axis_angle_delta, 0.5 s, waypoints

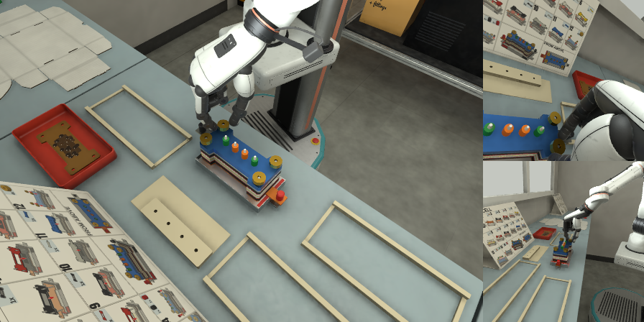R 434 376 103, 0 0 -100, 97 -23 0, 12, tips 22 43 177, 22 90 178, 10 64 89, -15 61 79, -31 59 72. Base. Camera 632 753 561, -32 -48 -82, -85 53 2

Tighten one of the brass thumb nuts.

position: 0.0 0.0 0.0; gripper: 4.8; thumb: 0.0 -2.7 0.0; index: 0.0 2.6 0.0; middle: -0.1 -0.2 1.4; ring: 0.0 -0.3 1.1; little: 0.1 -0.3 0.9
base: 0.0 0.0 0.0
